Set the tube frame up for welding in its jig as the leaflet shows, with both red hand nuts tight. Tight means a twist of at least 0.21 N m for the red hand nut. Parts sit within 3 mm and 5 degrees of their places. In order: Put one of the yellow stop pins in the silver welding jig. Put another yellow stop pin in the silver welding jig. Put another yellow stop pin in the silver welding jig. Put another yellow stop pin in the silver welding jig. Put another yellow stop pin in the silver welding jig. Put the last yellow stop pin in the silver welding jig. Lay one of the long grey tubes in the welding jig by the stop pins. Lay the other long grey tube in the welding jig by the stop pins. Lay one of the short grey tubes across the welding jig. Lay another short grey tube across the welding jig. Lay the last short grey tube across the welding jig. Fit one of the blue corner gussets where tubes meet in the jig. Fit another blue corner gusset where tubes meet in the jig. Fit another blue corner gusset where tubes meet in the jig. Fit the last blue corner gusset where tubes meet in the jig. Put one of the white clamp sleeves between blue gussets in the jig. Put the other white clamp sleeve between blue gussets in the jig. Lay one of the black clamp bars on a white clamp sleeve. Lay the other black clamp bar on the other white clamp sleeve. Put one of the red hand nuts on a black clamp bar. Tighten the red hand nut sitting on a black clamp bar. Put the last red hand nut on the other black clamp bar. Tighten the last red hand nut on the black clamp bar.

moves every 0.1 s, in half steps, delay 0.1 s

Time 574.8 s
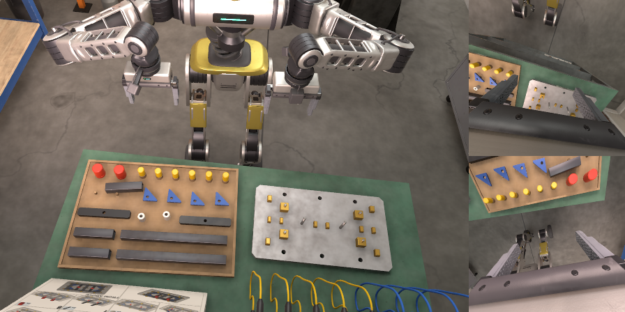C559 R459702408500600500400500501110e399678434 L551698400500600500600500500110e615664424

hold
B500500498
B500500492
B500500484
B500500475
R498500501 B500500467
L498500501 B500500460
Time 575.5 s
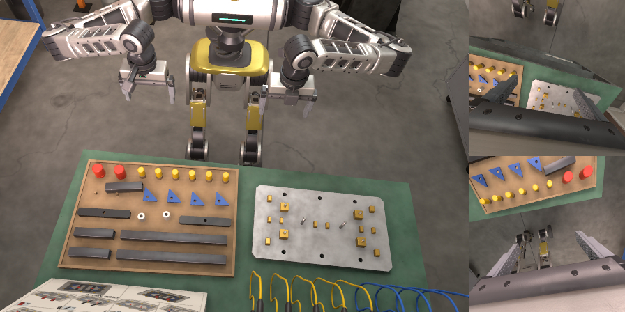C559 R455702410500600500400500505110e397678439 L546698398500600500600500495110e612664420

B500500453
B500500446
B500500439
B500500434
L497500499 B500500430
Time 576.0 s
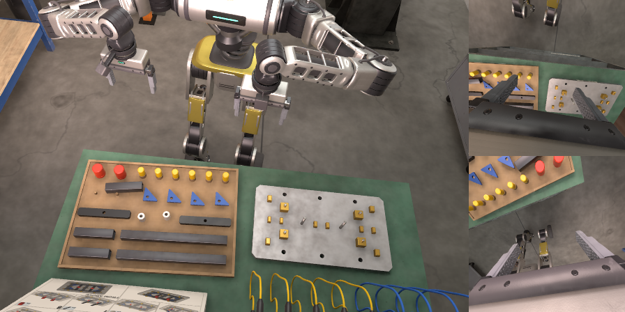C559 R439702424500600500403500526110e387678468 L526698393500600500597500475110e592664398

R499500503 B500500426
B500500422
B500500419
B500500417
B500500416
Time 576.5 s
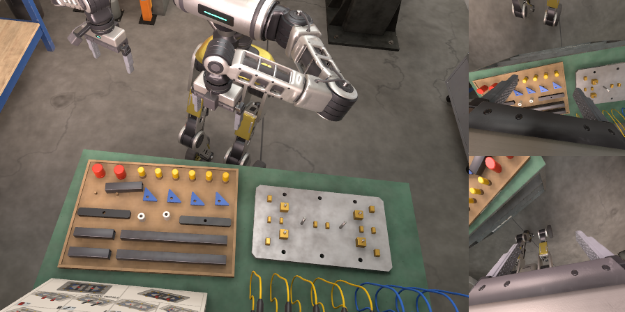C559 R422702448500600500415500552110e385678505 L496698393500600500585500448110e560664379

B500500416
B500500417
B500500418
B500500420
B500500423
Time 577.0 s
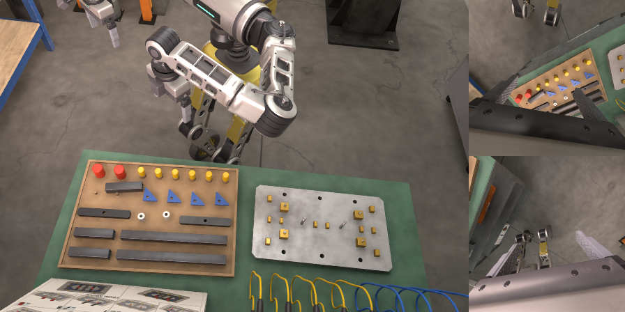C559 R413702475500600500433500574110e392678537 L469698402500600500568500426110e531664371

B500500428
B500500432
B500500437
R499500498 B500500443
L502500499 B500500450
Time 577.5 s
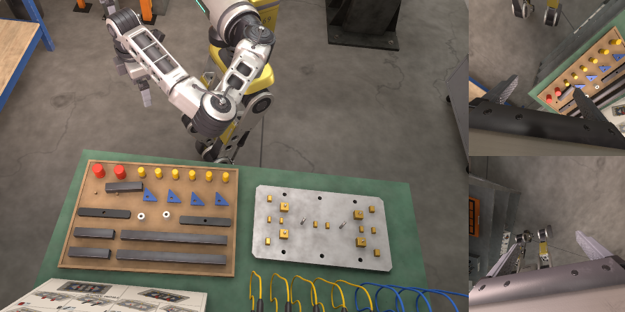C559 R412702502500600500455500589110e407678567 L446698416500600500546500411110e498664370

B500500457
B500500464
B500500472
B500500480
B500500488
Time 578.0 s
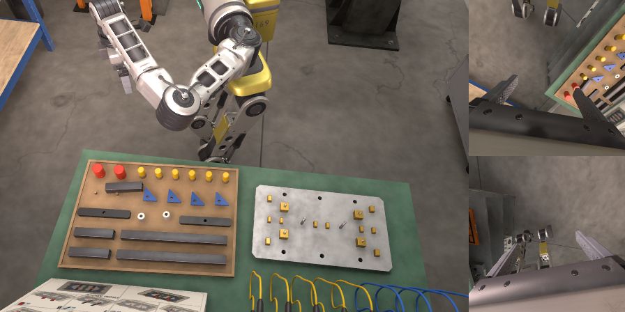C559 R414702517500600500469500595110e420678582 L436698427500600500532500405110e479664374

R499500498 L501500497 B501500497
B504500509
B510500524
R499500496 B516501538
B522501550
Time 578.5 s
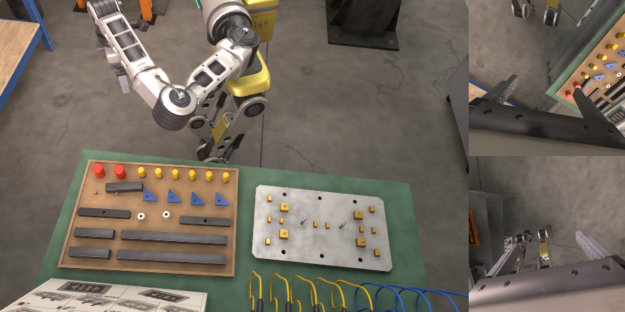C559 R412702516500600500468500595110e417678580 L435698426500600500533500405110e479664373

B526501560
L501500497 B529502568
B531502573
R501500497 B532502575
B531502573
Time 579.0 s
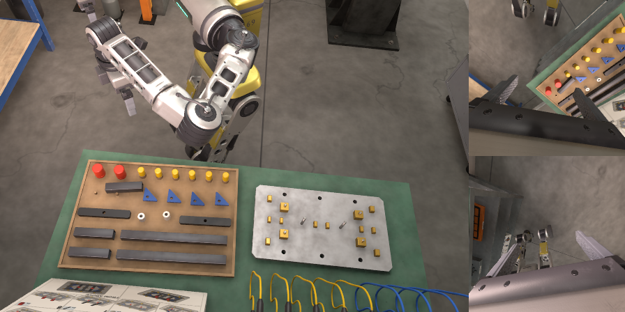C559 R395702482500600500445500583110e380678542 L440698401500600500556500417110e499664361

B529502568
B526502561
B522501551
B516501538
L499500503 B510500524
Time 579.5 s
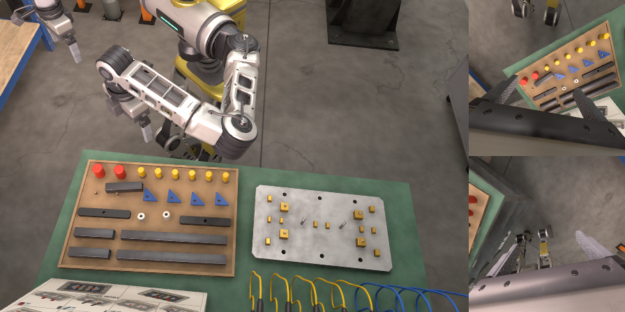C559 R388702452500600500428500570110e363678512 L449698383500600500572500431110e513664356

R499500504 B504500510
R499500504
hold
hold
hold
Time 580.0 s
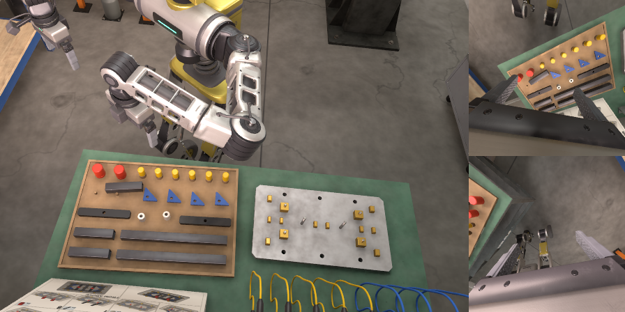C559 R388702447500600500425500566110e360678505 L452698380500600500575500434110e516665355

hold
hold
R500504500 L500504500
R500516500e500516500 L500516500e500516500
R500530500e500530500 L500530500e500530500
R500530500e499532498 L500532500e500534500
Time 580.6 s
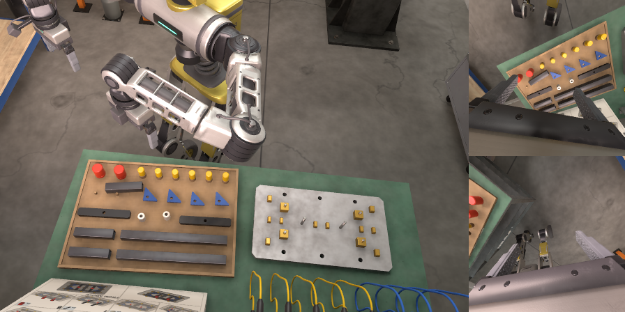C559 R388704447500600500425500566110e360680505 L452701380500600500575500434110e516666355

R500518500e499520498 L500518500e500520500
hold
R500500500
hold
hold
L506506494500492500500e513490502
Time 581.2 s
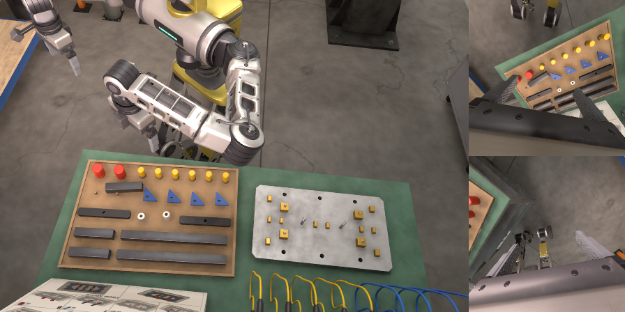C559 R388707447500600500425500566110e360684505 L452704380500600500575500434110e516670355

L515510489501482497500e526484502
L524514484501472497500
L530518480501466497500
L531522480501462497500
L531522480501460496500
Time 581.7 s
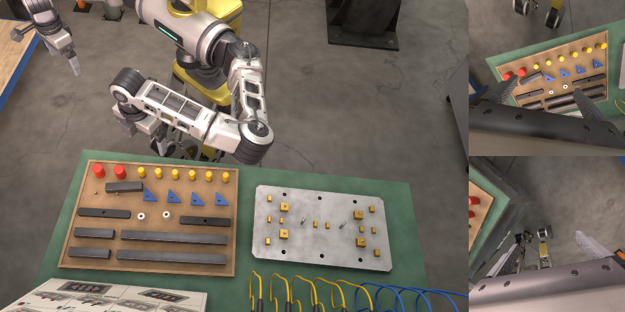C559 R388707447500600500425500566110e360684505 L456707377501600501586499449110e522669356

L531522480501460496500
L532520482501462496500
L533518484499462496500
L531518486499462496500
L531518486499462496500
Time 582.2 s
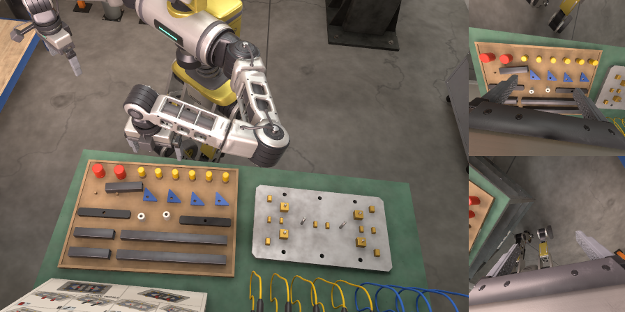C559 R388707447500600500425500566110e360684505 L465713371504600502598496483110e531672356

L531518486500462494500
L530518489500462494500
L527516492498462494500
L524514495498462494500e521500506
L524514495498462494500e519498507
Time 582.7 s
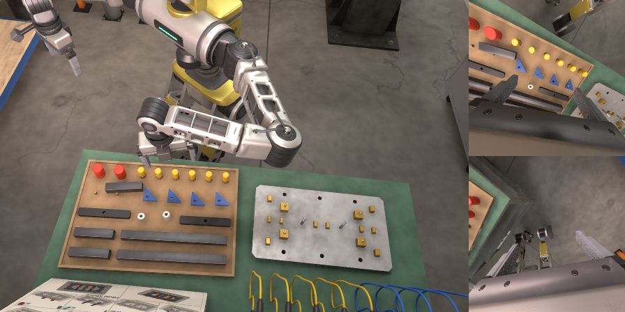C559 R388707447500600500425500566110e360684505 L473717368508600504598491519110e539675358

L522514495498462494500
L522514495498462494500
L522514497498462494500
L525514499498462494500
L529514497498462494500
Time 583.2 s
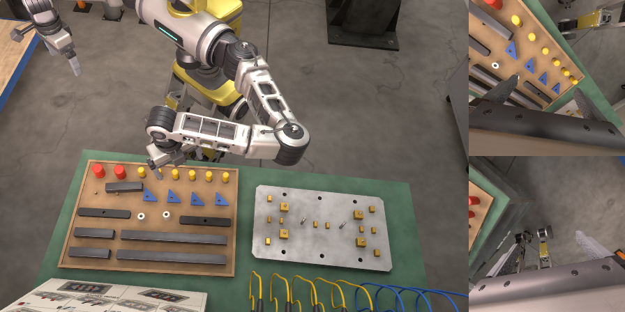C559 R388707447500600500425500566110e360684505 L479721367511599506584487552110e544676360

L531516499496462495500
L532516501496462493500
L530516501496464493500
L528516502496464495500
L528516504494462495496
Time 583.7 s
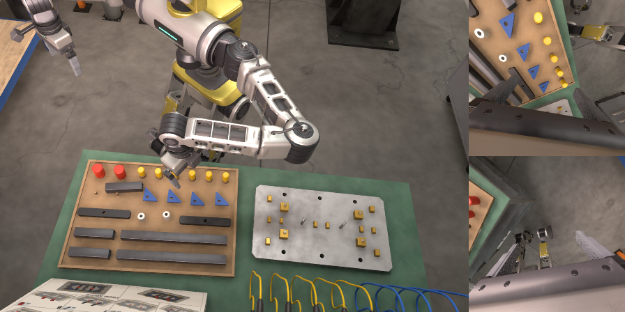C559 R388707447500600500425500566110e360684505 L487725367515599507560485579110e550678362

L529516506494462494500
L529518506496462493487
L530520510496462493500
L529518512496464493487
L528516515495464491500
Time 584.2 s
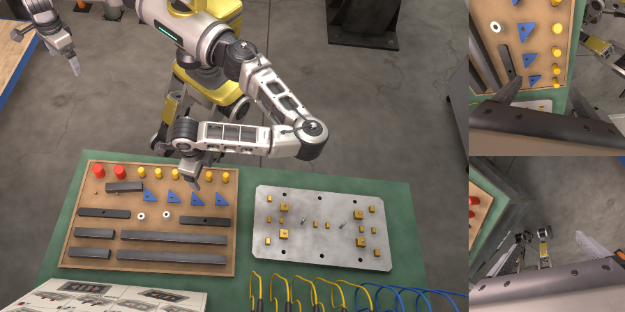C559 R388707447500600500425500566110e360684505 L495730369517598508528487595093e557680366

L528518515495462491487
L533520517496462493500
L538522520494462494487
L538522522493464492500
L534522523493464492487
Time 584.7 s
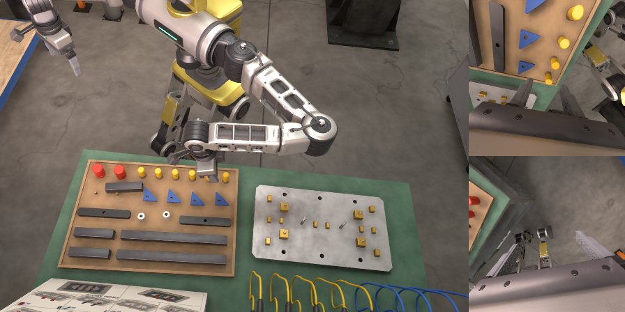C559 R388707447500600500425500566110e360684505 L503735373521597510492491599054e564681370

L529520518492464494500
L523516512492466494495
L514510506494472495500
L507506502495482497500
L504502501497490499500
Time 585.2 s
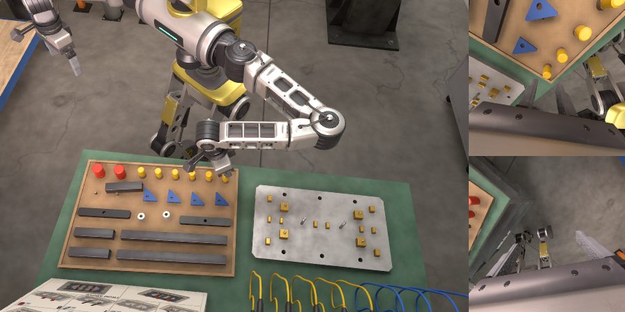C559 R388707447500600500425500566110e360684505 L510740377523597511462499592036e569682375

hold
hold
hold
L497514499
L497532499
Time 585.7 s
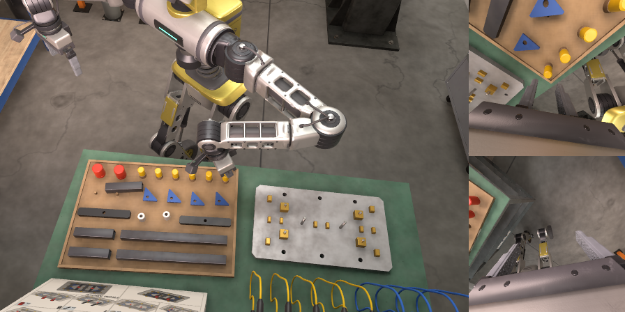C559 R388707447500600500425500566110e360684505 L511740377523597511458500591036e570682376

L501544497
L501546497
L502536499
L500524500
L500516500
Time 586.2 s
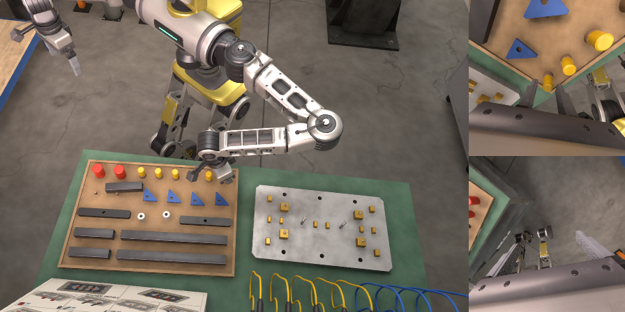C559 R388707447500600500425500566110e360684505 L511751377524597511458500591036e568683375

L498510501
L500504500
hold
L500500500500500500464
L500500500
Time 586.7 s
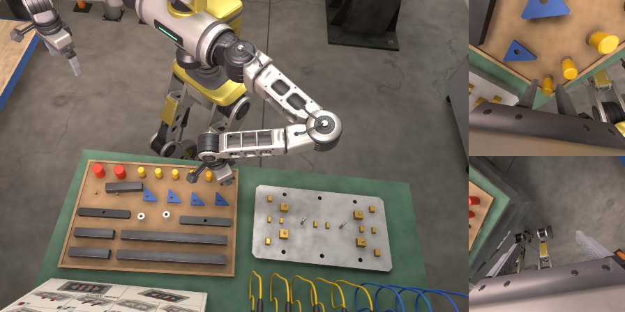C559 R388707447500600500425500566110e360684505 L511753377523597511458500591021e568683374

hold
hold
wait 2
L500480500
L501458497
L511434488500502500500
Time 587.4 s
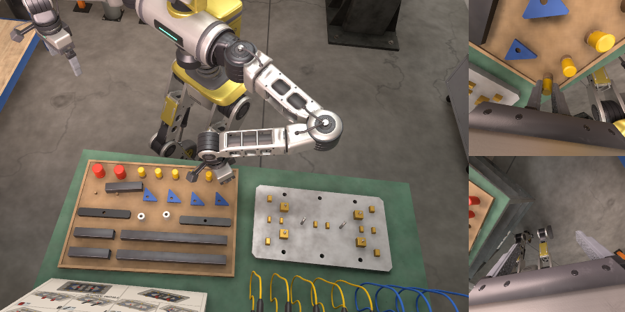C559 R388707447500600500425500566110e360684505 L511748377523597511458500591019e569683375

L525424478500506500500
L548436460500518500500
Re502500499 L572458442499530498500e543504552
Re502500499 L585482430501532497500e542510556
L588496425499530498500e535508552
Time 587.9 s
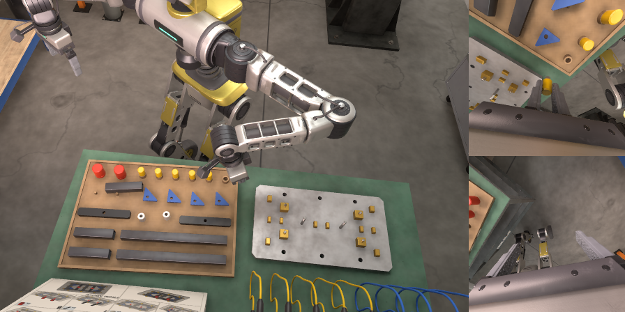C559 R388708447500600500425500566110e360684505 L523735367525597507472500596019e577682383

L590500426500530500500e530504549
L592500432500532500500e527504548
L596498437497530499500e522502543
L597496441497526499500e518498538
L599498442499524498500e514498531
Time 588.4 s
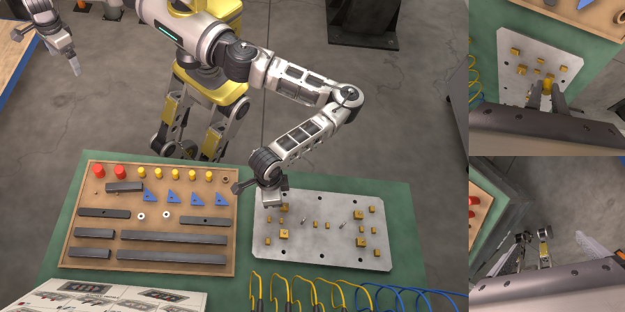C559 R388707447500600500425500566110e360684505 L547734348526597501499500600019e585683396

L604500443499524498500e510500524
L604502445497524499500e509500522
L605500447497524499500e504502511
L601500446499528498500
L598500445500532500500
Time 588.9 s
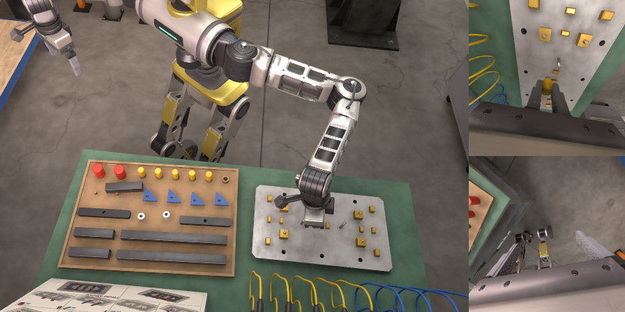C559 R388707447500600500425500566110e360684505 L577734332525597494524499597019e587683403

L600500444497534499500
L599500442497536499500e492502481
L591510443497538499500e488506468
L580524446499536498500e482506464
L561542460499524498500
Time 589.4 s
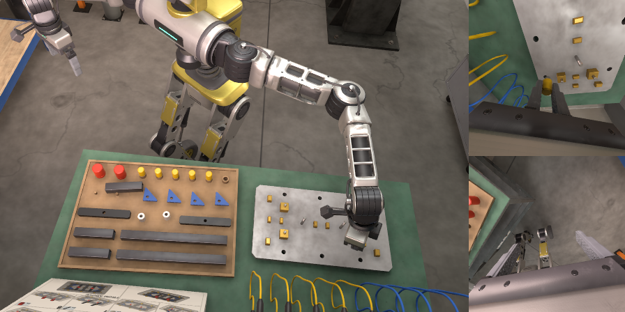C559 R388708447500600500425500566110e360684505 L600736319522597487551500586019e586683399

L538552474497512499500
L519544488
L507530496
L500520500
L497516499
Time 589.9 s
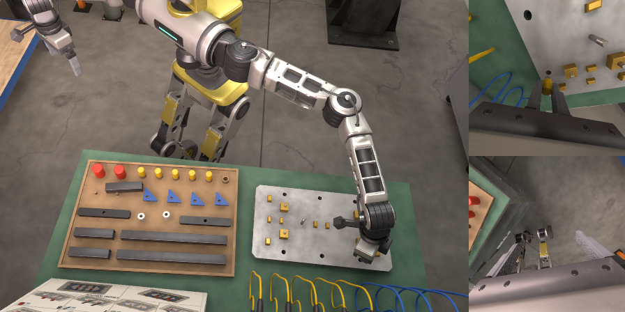C559 R388707447500600500425500566110e360684505 L608747315521597485558500582019e583684393

hold
hold
L500500500
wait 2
L498504501
L499508503
L499510503
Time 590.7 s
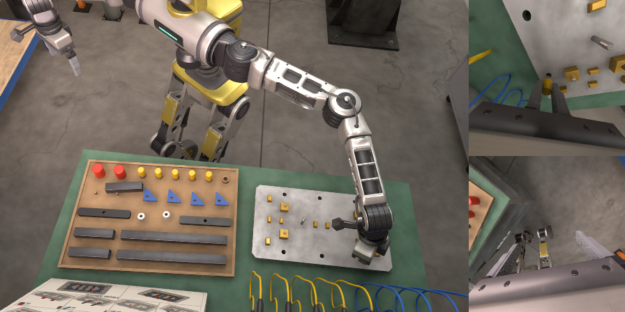C559 R388707447500600500425500566110e360684505 L607749314521597485558500582019e583684393

L501508502
L500508500
L498508501
L498510501
L498512501
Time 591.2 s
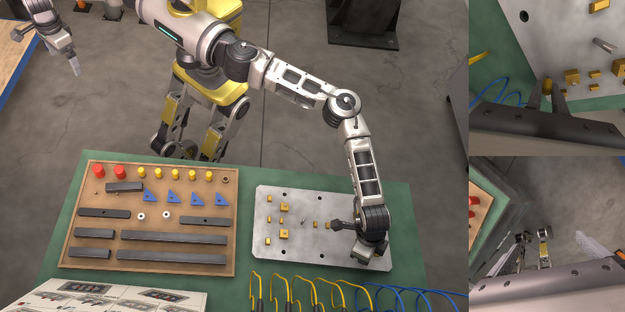C559 R388707447500600500425500566110e360684505 L607751315521596485558500582019e583684393

L498496501
hold
hold
hold
hold
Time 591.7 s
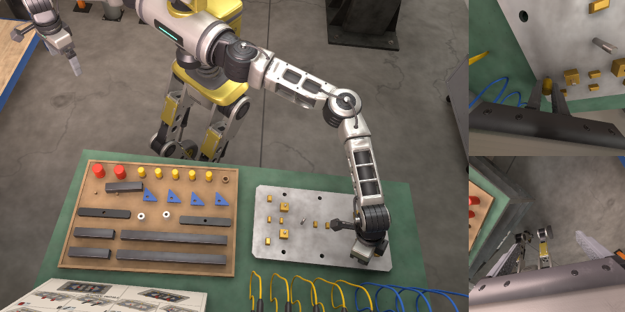C559 R388707447500600500425500566110e360684505 L607751315521596485558500582019e583684393

hold
L498496501
L496494499
L498494501
hold
hold
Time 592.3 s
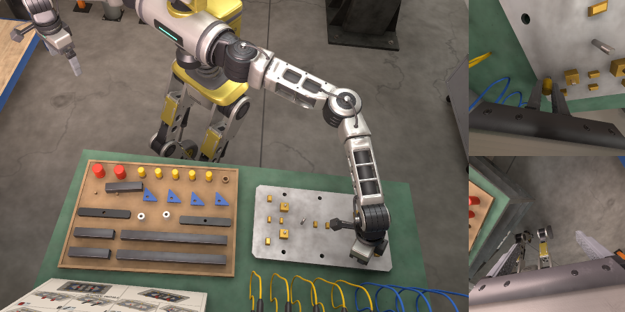C559 R388707447500600500425500566110e360684505 L607750315521597485558500582019e583684393

hold
L502502499
L504504499
L504506499
L502506499
L500508500
L500508500
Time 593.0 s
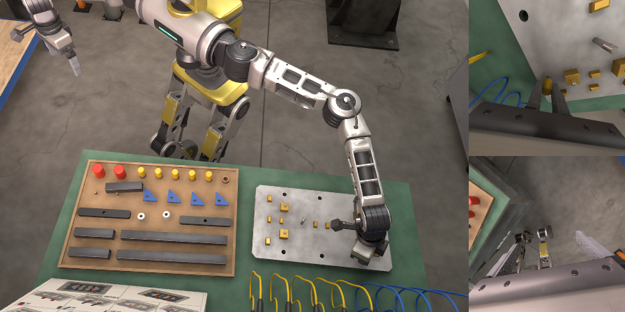C559 R388707447500600500425500566110e360684505 L607751315521597485558500582019e583684393

L500508500
L500510500
L500510500
L500508500
L500504500
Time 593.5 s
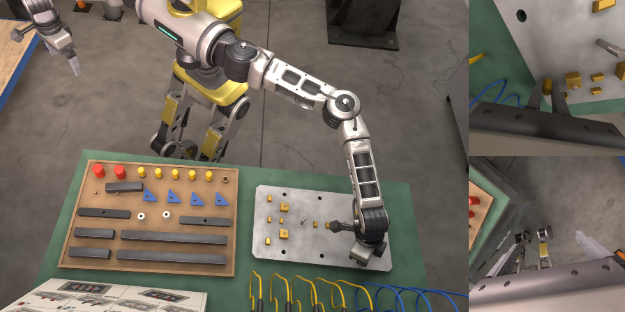C559 R388707447500600500425500566110e360684505 L607754315521597485558500582019e582684392

L500502500
L500502500502500499500
hold
hold
L500502500500500500515
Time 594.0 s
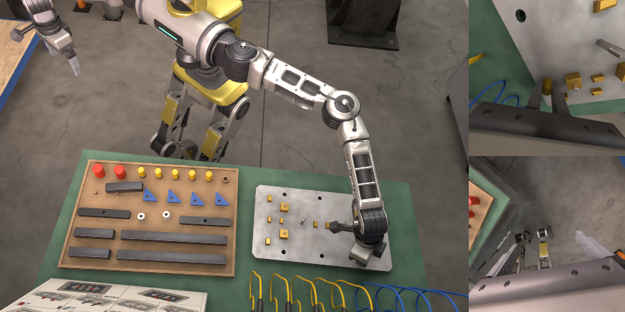C559 R388707447500600500425500566110e360684505 L607754315521597485558500582019e582684391

L500502500500500500510
hold
hold
L500490500
L500472500
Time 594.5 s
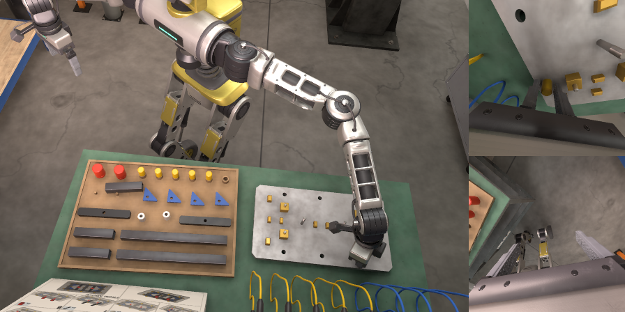C559 R388707447500600500425500566110e360684505 L607754315521597485558500582029e582684392

L492454507500498500500
L478440515500494500500
L454442529500488500504e519498540
L427460541500480500500e520500544
L410480549500474500500e516498537
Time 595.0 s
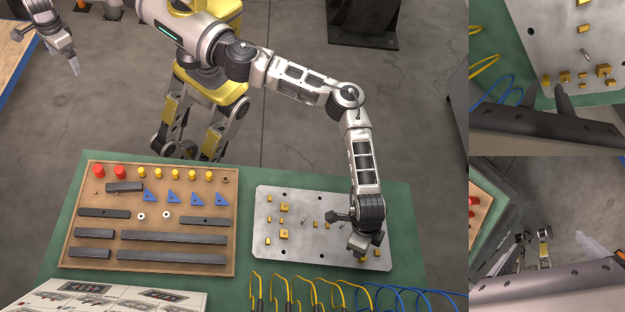C559 R388707447500600500425500566110e360684505 L600741319522597486553500585033e585682397

L403494553502472499500e510498526
L401500554501472502500e508498519
L400502556501474502500e504500513
L401502558501474502500e501502504
L400502556503472501500e498502494
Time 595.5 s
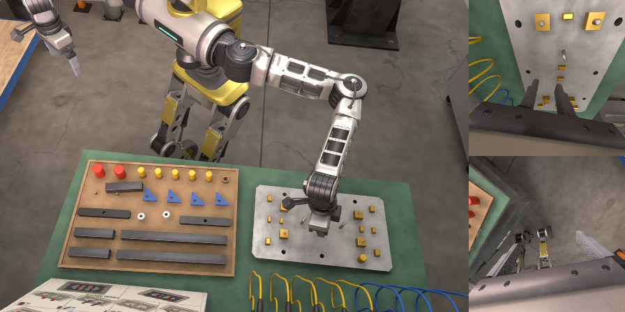C559 R388707447500600500425500566110e360684505 L575739334525596492531500595033e588682404

L399502552503472501500e495502483
L398500550501474502500e490502474
L401498552501474502500e489500470
L402498555503472501500e484500461
L401502558503472501500e479500454
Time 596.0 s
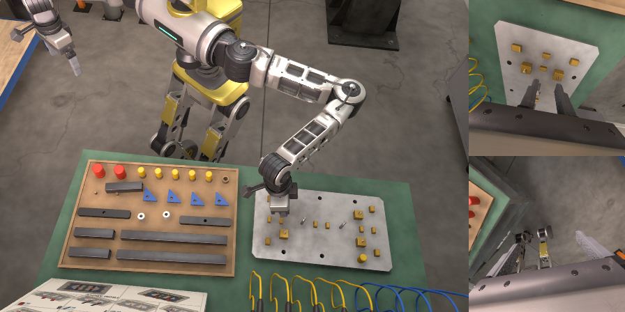C559 R388707447500600500425500566110e360684505 L549739348526596498506501600033e586682400

L401504558502474499500e473500446
L403504557502474499505
L404502555501472502500
L404500555501472502497
L401500554501474502500
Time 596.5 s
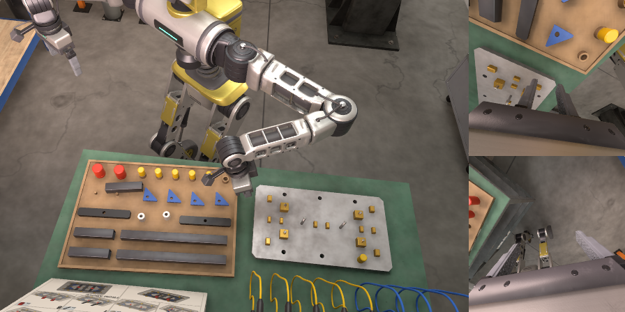C559 R388707447500600500425500566110e360684505 L523739363526596505481500598038e578682385

L399500554501476502500
L402502555501478502500
Re499500498 L419504550502480499500e425494441
L447506533502482499500
L473506515501488502500
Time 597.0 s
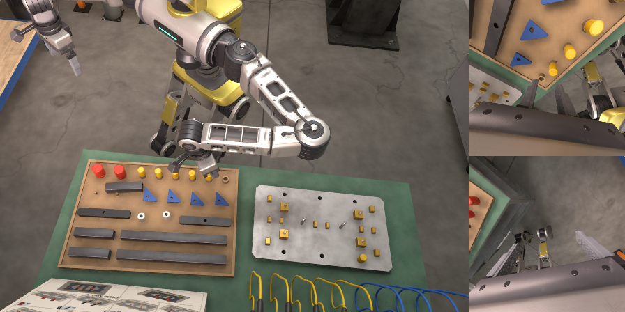C559 R388708447500600500425500566110e360684505 L498740377525596510460500592035e556681365

L491504505501494502500
hold
hold
L501516497
L505532496
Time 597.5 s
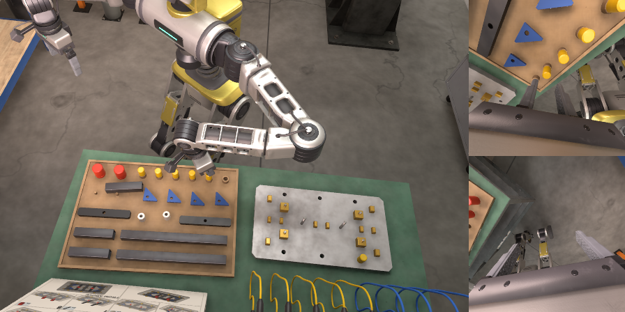C559 R388707447500600500425500566110e360684505 L497741378524597511458500591035e556681365

L506542498
L504544499
L502536499
L500524500
L500516500
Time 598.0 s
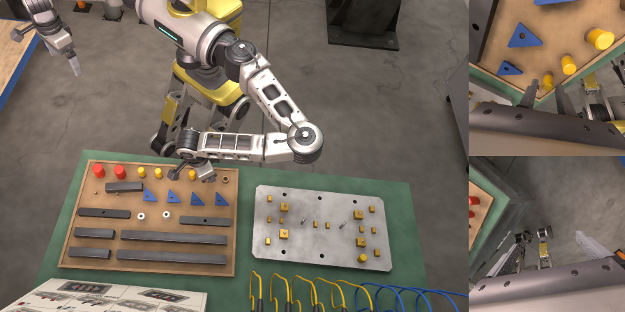C559 R388707447500600500425500566110e360684505 L498751378524596511458500591035e555684365

L500512500
L500506500
hold
L500500500500500500465
hold
